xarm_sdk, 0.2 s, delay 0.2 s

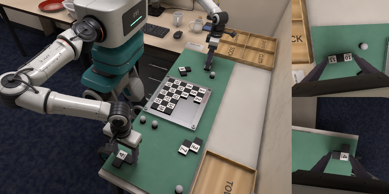R 328 -440 40, -1 1 -100, -100 1 1, 77. L 458 305 48, 0 -1 -100, 10 -100 1, 112. Base. Camera 586 -760 788, -32 62 -72, 89 45 -1
right.set_servo_cartesian([327.6, -439.5, 40.0, 179.6, 0.3, -90.5])
right.set_gripper_position(515)
left.set_servo_cartesian([457.8, 305.1, 47.7, 179.4, 0.2, 5.6])
left.set_gripper_position(746)
base.move(0.0, 0.0, 0.0)

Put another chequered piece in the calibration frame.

right.set_servo_cartesian([327.8, -440.4, 33.8, 180.1, 0.5, -90.0])
left.set_servo_cartesian([457.8, 305.2, 47.7, 179.4, 0.2, 5.6])
base.move(-0.1, 0.0, 0.0)
